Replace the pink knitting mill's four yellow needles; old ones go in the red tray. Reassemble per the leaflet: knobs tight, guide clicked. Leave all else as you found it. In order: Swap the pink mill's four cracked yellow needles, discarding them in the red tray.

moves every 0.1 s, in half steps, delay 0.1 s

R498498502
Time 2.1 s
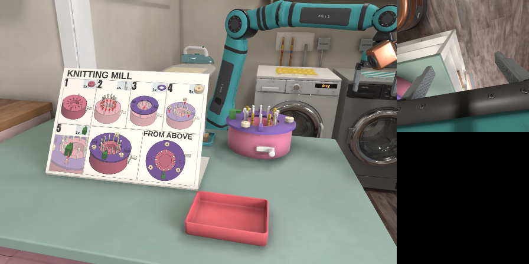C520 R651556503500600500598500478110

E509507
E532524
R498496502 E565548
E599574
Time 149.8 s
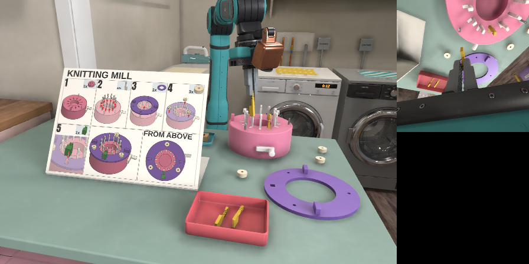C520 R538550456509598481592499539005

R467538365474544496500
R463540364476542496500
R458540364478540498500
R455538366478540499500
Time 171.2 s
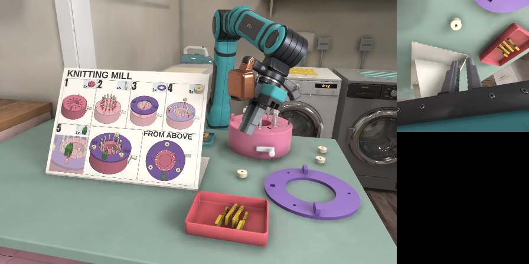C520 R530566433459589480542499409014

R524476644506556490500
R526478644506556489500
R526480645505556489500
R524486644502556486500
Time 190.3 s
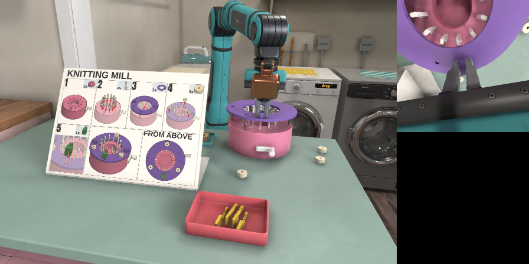C520 R546565460500600500598500481011

R498508502
R498508502
R499508504
R499510504
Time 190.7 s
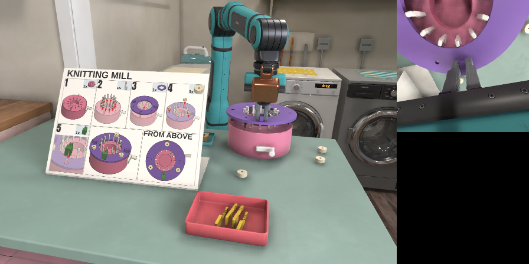C520 R546567460500600500598500481011

R499510504
R498510502
R498508502
R498510500500500500500
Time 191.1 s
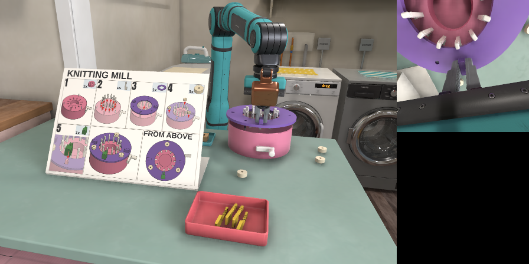C520 R546569460500600500598500480011

R500508502
R500510502
R498510502
R498510502
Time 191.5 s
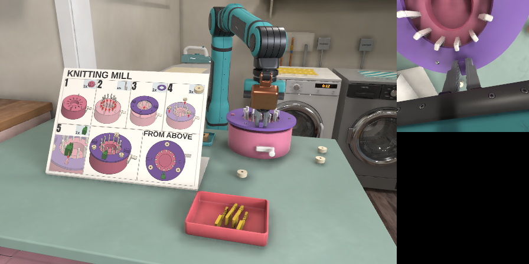C520 R546572460500600500598500480011

R498508502
R498506502
hold
hold
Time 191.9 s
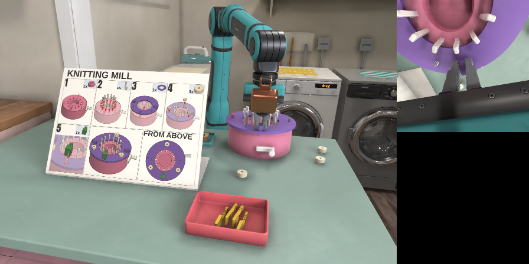C520 R546574460500600500598500481011

hold
R500498502500500500515
hold
hold
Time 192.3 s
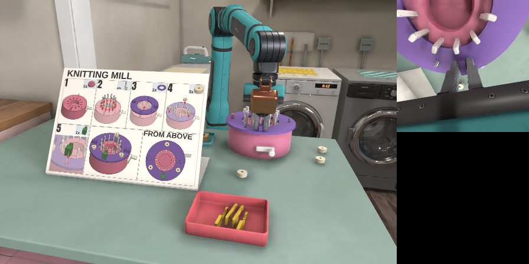C520 R546574460500600500598500480025

hold
R498496502
R498484502
R496468501500498500506
R489456486500496500500
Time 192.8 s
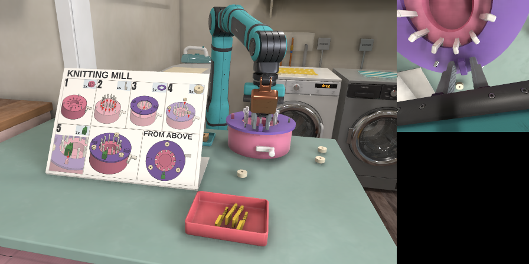C520 R546574460500600500598500480026

R477458466500492500500
R461484434500484500500
R447514408500478500500
R440550396500476500500
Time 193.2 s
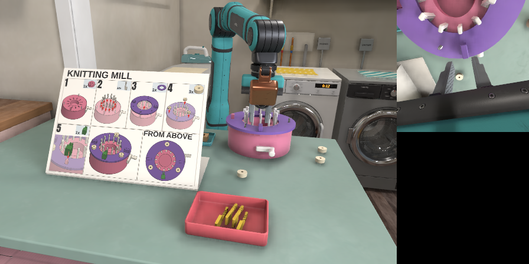C520 R543567454500600500599500486032

R441572400500476500500
R451580419498480500500
R462572441498484500500
R478554466
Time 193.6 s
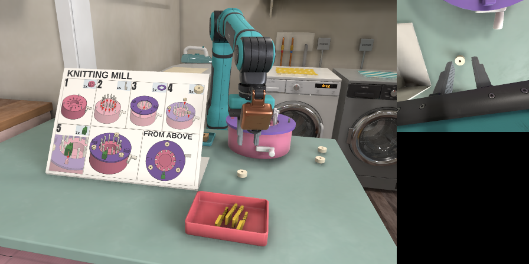C520 R533579435500600501600500501032

R488536486
R498518498
hold
R500500502
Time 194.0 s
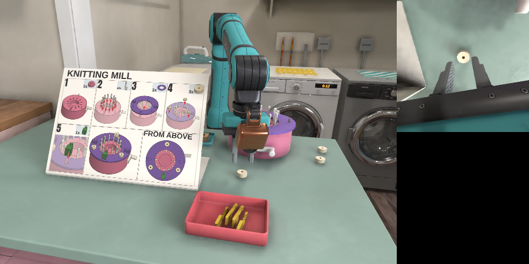C520 R530588431500600500600500504032

hold
hold
R500506500500498500500
R500516500
R500530500
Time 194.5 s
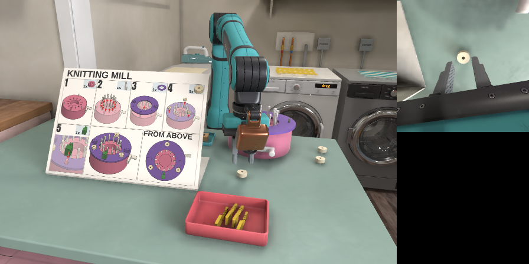C520 R530588430500600500600500504032

R500536500
R500532502
R500522502
R498510504
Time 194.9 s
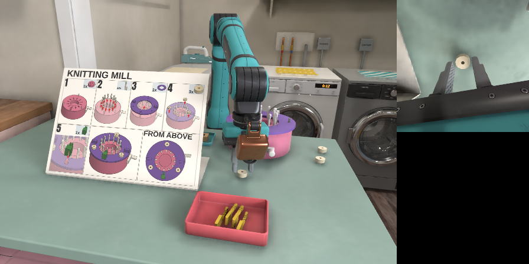C520 R530595430500600500600500505032

hold
hold
R500496502500500500468
hold
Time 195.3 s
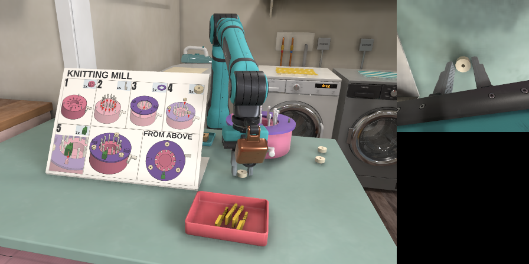C520 R530596430500600500600500505032

hold
hold
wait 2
R500484502
R500468504500496500500
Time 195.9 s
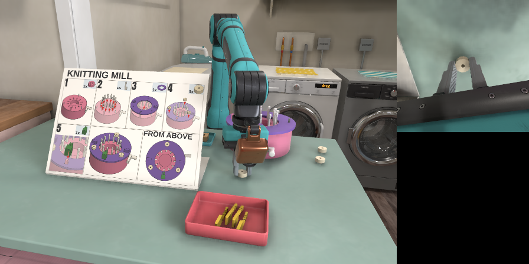C520 R530596430500600500600500505024

R503444512500478500500
R509426523500458500500
R515410532500434500500
R520408538500418500500
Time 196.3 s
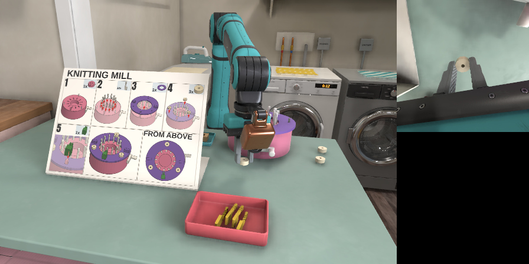C520 R531588432500600500598500517024

R522416544501404498500
R522430548501396498500
R523444552501388498500
R524456553500386500500
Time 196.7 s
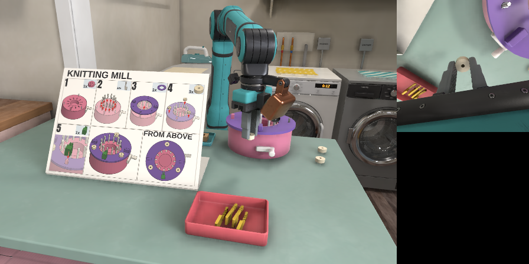C520 R535573439500600500572500569024

R526464553500384500500
R526470554500382500500
R527472555502382499500
R525472555502382500500
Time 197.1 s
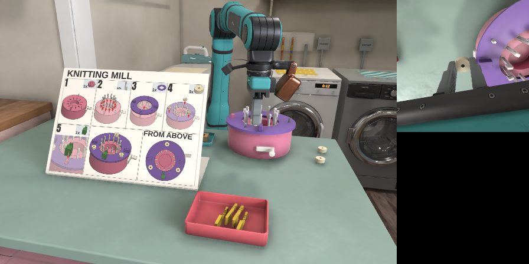C520 R540566449500600499506501600024

R523472553500382500500
R518474552500380500500
R500480548500384500500
R482486540502392501500
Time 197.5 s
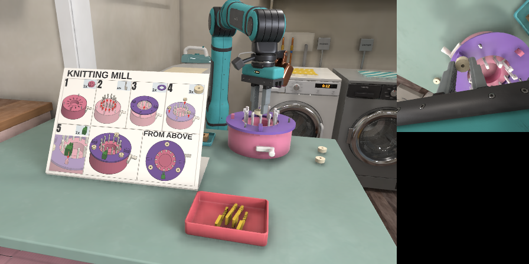C520 R545561460500600499428500569024

R463496530503410500500
R459504521500430500500
R464520512500452500500
R475532509500470500500
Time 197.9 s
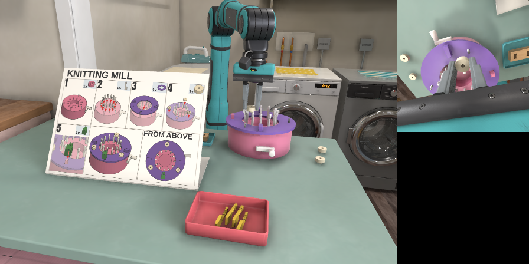C520 R539560465500600500403500525024

R487538507
R492530503500494500500
R497516504
R498506502
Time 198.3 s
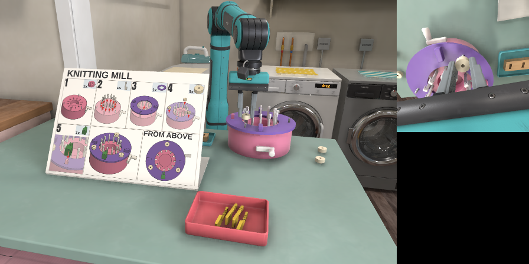C520 R536567465500600500401500512024

hold
hold
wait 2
R500500502
R500504502
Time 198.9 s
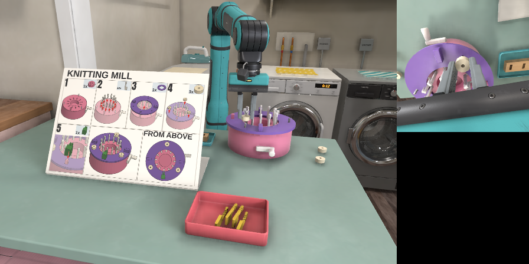C520 R536568465500600500401500512024

R500508502
R500508502
R498508502
R498508502
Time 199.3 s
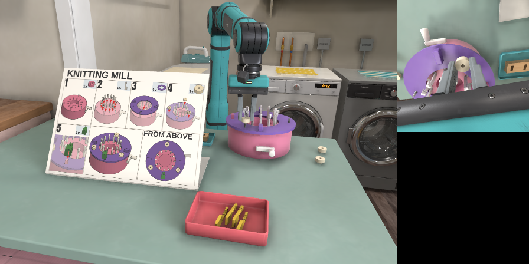C520 R536570465500600500401500512024

R498508502
R500508502
R500506502
R500506502
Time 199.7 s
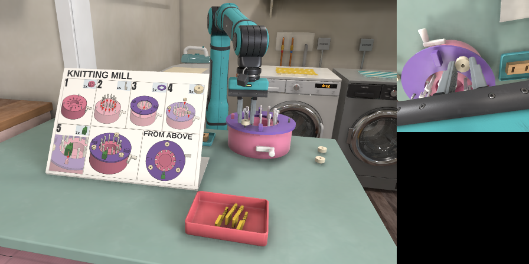C520 R536572465500600500401500512024

hold
R498500502
hold
hold
R498498502500546500500
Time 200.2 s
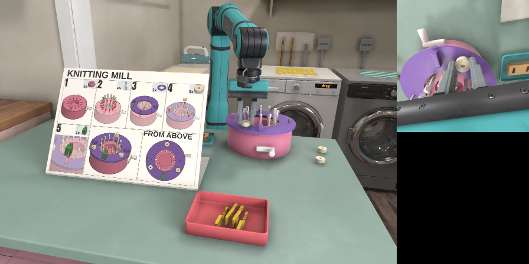C520 R536572465500600500401500512024

R498498502500594500500
R500498502500624500500
R499498503500628500500
R499498503500630500500
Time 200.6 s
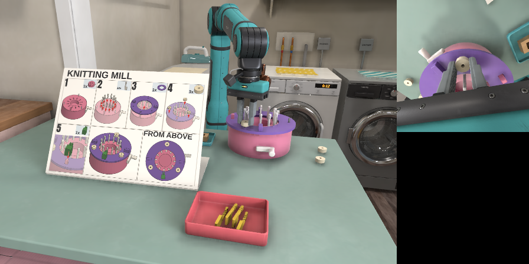C520 R536572465500600500417500555024

R500498503500630500500
R499498502500630500500
R499498502500630500500
R500498502500630500500
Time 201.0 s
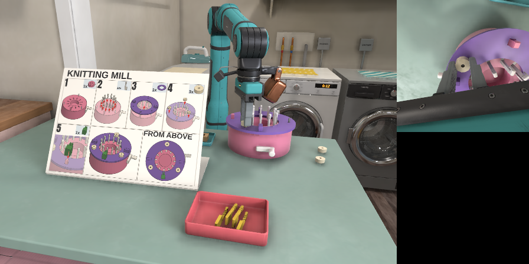C520 R536572465500600500495500600024

R498498502500630500500
R499496502500628500500
R499496503500628500500
R498496501500628500500
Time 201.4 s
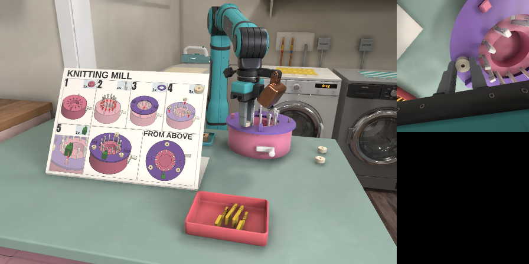C520 R536572465500600500571500571024

R499496502500630500500
R499496502500630500500
R499496502500630500500
R500496502500630500500
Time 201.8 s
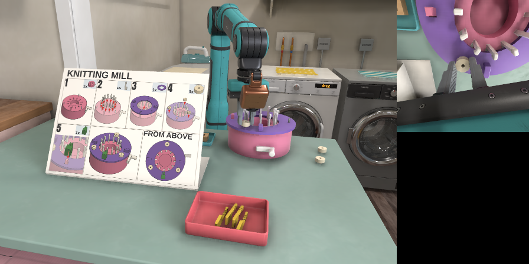C520 R536572465500600500600500505024

R498496502500630500500
R499496503500630500500
R499498503500630500500
R499498501500630500500
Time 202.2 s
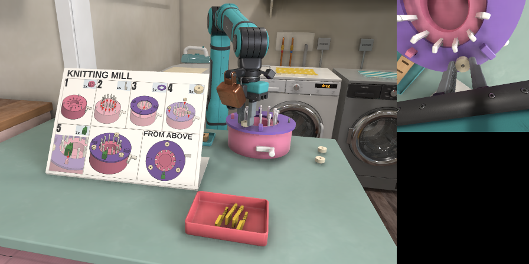C520 R536573465500600500571500429024

R499496502500630500500
R499496502500630500500
R500496502500630500500
R498496502500628500500
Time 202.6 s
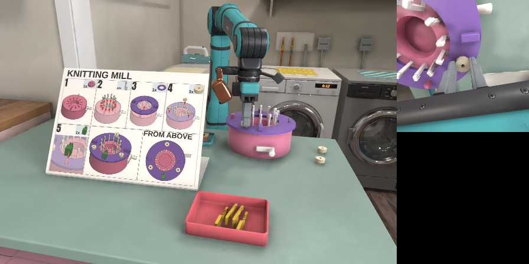C520 R536573465500600500484500401024

R499496502500628500500
R499496503500628500500
R500496503500612500500
R499496502501588498500
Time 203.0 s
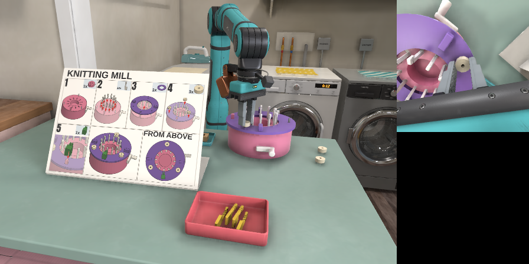C520 R536573465500600500417500444024

R499496502500554500500
R499496502500526500514
R499496502500508500511
R499498502501500498500
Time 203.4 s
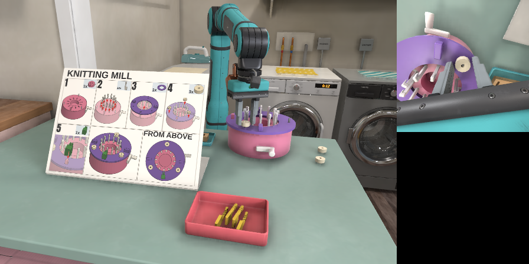C520 R536572465500600500403500474036

R499496502500466500500
R499492502500422500500
R499492502500388500500
R499494502500376500500
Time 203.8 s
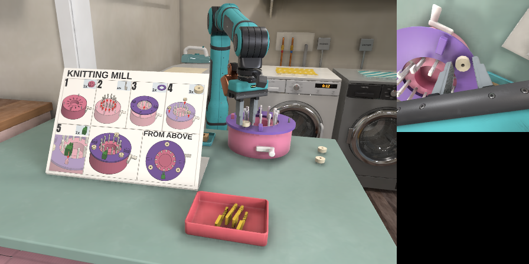C520 R536572465500600500415500447035

R499498502500372500500
R500498503500372500500
R499498503500372500500
R499498502500372500500
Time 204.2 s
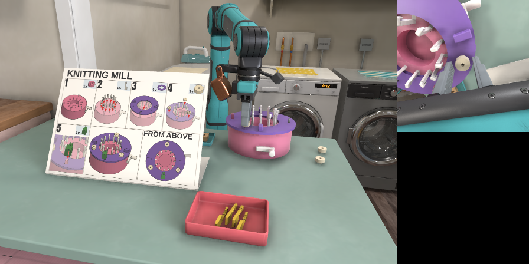C520 R536572465500600500481500402035

R498498502498372500500
R500496504498374500500
R499496504498374499500
R499496502500372500500
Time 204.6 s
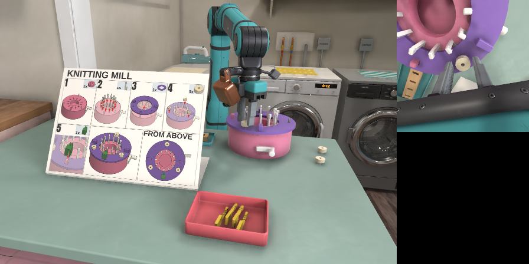C520 R536572465500600500551500414035

R499498501500372500500
R501498502500372500500
R499498503500374500500
R498498502500374500500
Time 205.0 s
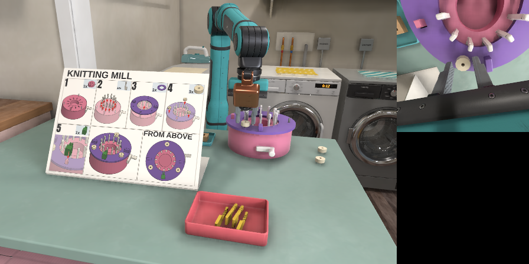C520 R536572465500600500599500489035

R498498502500372500500
R500498502500372498500
R499496502501372498500
R499498502500374500500
